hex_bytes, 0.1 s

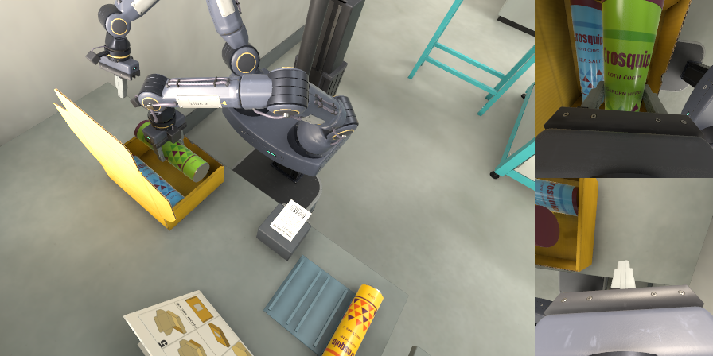R -384 765 767, -11 97 -24, -91 0 41, 0. L -204 782 569, 1 100 0, 61 -1 79, 66. Base. Camera 927, 9 84 53, 99 -11 0

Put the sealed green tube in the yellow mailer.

800800800800800800FFF800800800800800800794800800800
